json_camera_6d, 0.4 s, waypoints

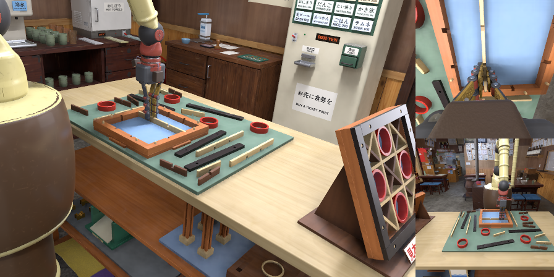R -205 -87 1230, -9 90 42, -65 27 -71, 7. Base. Camera 507, 8 -90 -42
{"arm": {"position": [-0.205, -0.087, 1.230], "rotation": [0.757, 0.332, -0.562, -0.648, 0.269, -0.713], "gripper": 0.007}, "base": [0.000, 0.000, 0.000]}

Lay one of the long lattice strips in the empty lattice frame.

{"arm": {"position": [-0.205, -0.086, 1.231], "rotation": [0.757, 0.332, -0.563, -0.648, 0.269, -0.713], "gripper": 0.017}, "base": [0.000, 0.000, 0.000]}
